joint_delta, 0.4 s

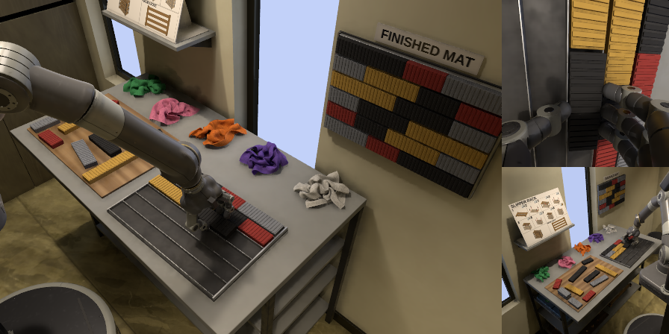R joints 43 45 19 98 -10 31 -52, 644 -245 45, 29 8 -95, 92 26 30, 38, tips 0 -31 175, 30 30 178, 0 30 178, -30 30 178. Torso joints 730. Base. Camera 292 -976 955, 42 62 -66, 83 -55 1

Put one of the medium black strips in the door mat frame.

R498500499511503487506499t500499500i500501500m500501500r500501500 B500500500
